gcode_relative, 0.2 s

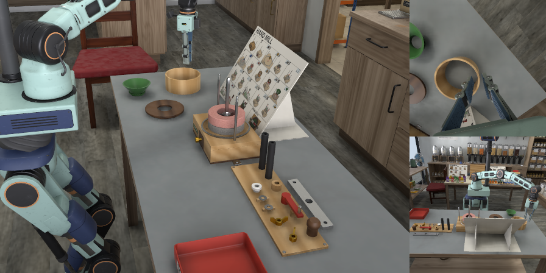R 546 468 908, 0 0 -100, 49 87 0, 25. Base. Camera 146 -1240 1521, 24 84 -49, 97 -26 2

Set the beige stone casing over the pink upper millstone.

G91 G1 X0.9 Y-0.3 Z-13.0
